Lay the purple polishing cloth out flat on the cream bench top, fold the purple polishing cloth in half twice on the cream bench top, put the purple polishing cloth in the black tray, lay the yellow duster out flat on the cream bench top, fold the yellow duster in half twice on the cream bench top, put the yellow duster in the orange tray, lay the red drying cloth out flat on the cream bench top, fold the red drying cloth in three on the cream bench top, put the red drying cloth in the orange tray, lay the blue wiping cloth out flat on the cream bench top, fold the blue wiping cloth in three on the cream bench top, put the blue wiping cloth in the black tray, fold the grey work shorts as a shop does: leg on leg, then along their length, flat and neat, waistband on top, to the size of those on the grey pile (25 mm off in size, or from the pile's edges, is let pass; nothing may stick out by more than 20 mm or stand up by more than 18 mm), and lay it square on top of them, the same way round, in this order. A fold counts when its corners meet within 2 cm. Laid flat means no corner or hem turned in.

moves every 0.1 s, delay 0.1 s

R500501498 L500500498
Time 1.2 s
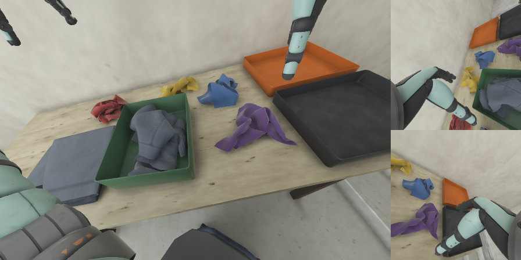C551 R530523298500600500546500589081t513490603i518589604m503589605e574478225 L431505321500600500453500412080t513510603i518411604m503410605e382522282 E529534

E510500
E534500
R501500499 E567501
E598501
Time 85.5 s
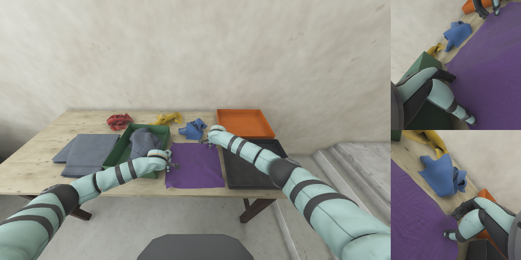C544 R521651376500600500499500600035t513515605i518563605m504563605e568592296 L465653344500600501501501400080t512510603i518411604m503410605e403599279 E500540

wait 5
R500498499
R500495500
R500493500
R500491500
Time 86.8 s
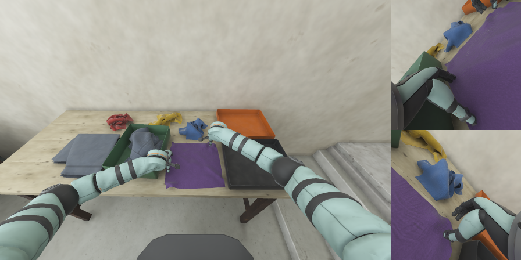C544 R522645376500600500499500600035t513515605i518563605m504563605e570590297 L465653344500600501501501400080t512510603i518411604m503410605e403599278 E500540

R511488482
R513487481
R514487480e525498493
R513488481 Lm500502501
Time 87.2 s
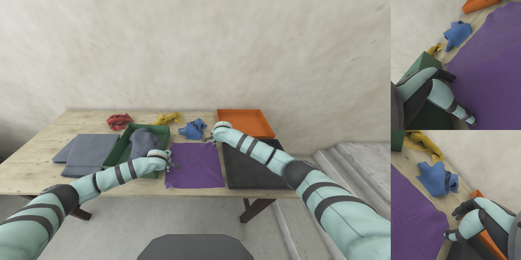C544 R526639369500600500499500600035t513515605i518563605m504563605e580591294 L465653344500600501501501400080t512510603i518411604m503411605e403599278 E500540

R510491485
R506493489
R503497494
hold
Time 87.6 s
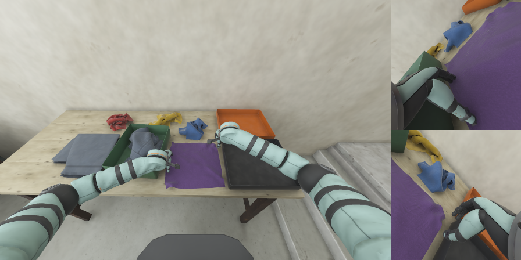C544 R530634363500600500499500600035t513515605i518563605m504563605e588591291 L465653344500600501501501400080t512510603i518411604m503411605e403599279 E500540

hold
R498504503500502500500t500504500i500497500m500497500
R497508507500504500500t500509500i500491500m500492500
R495513512500505500500t500508500i500492500m500493500
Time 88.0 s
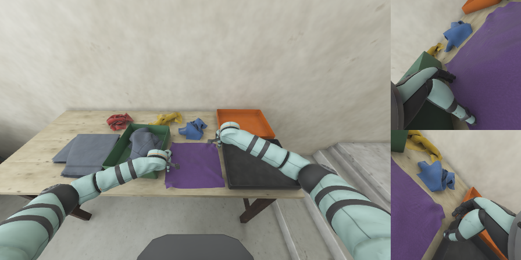C544 R530635363500600500500500600034t513516605i518563605m504562605e587591291 L465653344500600501501501400080t512510603i518411604m503411605e403599279 E500540

R494517515500507500500t500505499i500497499m500498499
R493518516500508500500t500501500i500498500m500498500 Lm500501501
R493517515501507500500t500503500i500495500m500495500
R495516512501505500500i500496500m500496500
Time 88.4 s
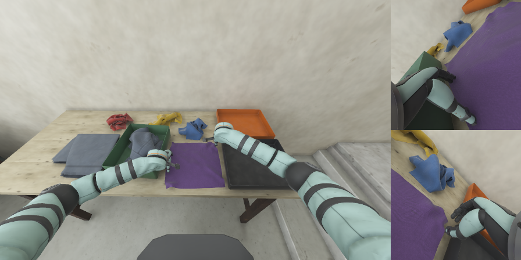C544 R528641369500600499510501599020t513524604i518556605m504556605e578592294 L465653344500600501501501400080t512510603i518411604m503411605e403599279 E500540

R498514508501504500500t500504500i500497500m500496500
R500512504t500504499i500498499m500499500
R501511502t500501500i500499500m500499500
R501511501t500502500i500498500 Lm500501500
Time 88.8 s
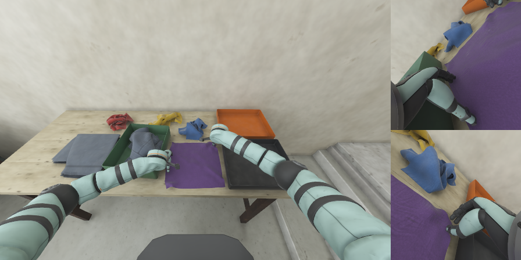C544 R527648374500600499516501599011t513527604i518551605m504552605e572593295 L465653344500600501501501400080t512510603i518411604m503411606e404599279 E500540

R501510501t500505498i500496499m500498499
R501508500t500501500i500499500m500499500
R500507499t500498501i500502501
R500504499i500503501
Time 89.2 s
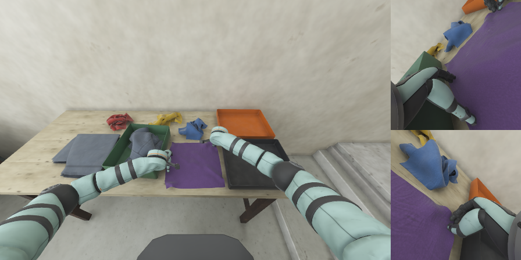C544 R527652374500600500516500599007t513530604i518549605m504550605e570594295 L465653344500600501501501400080t512510603i518411604m504411605e403599278 E500540

hold
hold
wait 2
R500501500
R500502500
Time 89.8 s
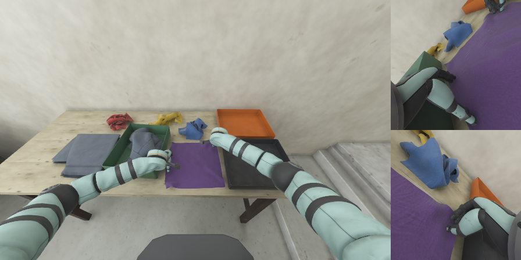C544 R527652374500600500516500599011t513527605i518551605m504551605e570594295 L465653344500600501501501400080t512510603i518411604m504411605e403599279 E500540

R500502499
R500502499
hold
Lm499500500
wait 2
Rt500501499 Lm500501500
R501502500
R503502501
R504502502t500499500m500501500 Lm500501501
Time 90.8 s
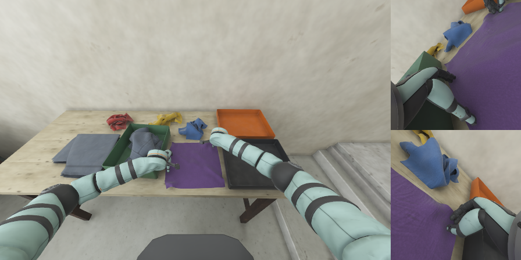C544 R527653374500600500516500599010t513528604i518551605m504550605e570594295 L465653344500600501501501400080t512510603i518411604m503410605e404599279 E500540

R504502503
R504502503
R504502503
R504502503499501499500i500502500
